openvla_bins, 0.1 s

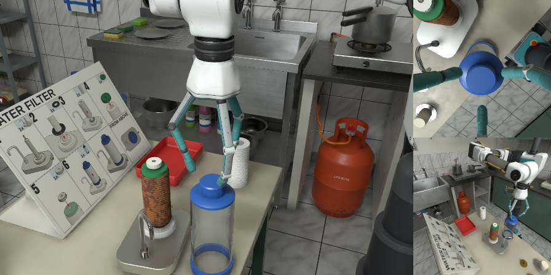R 12 54 671, 0 87 49, 98 10 -17, 62, tips 0 -37 200, 32 18 199, -32 19 199. Camera 618, 0 -87 -49

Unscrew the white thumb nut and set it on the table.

124 127 130 128 139 135 83 128 130 128 126 127 128 130 127 128
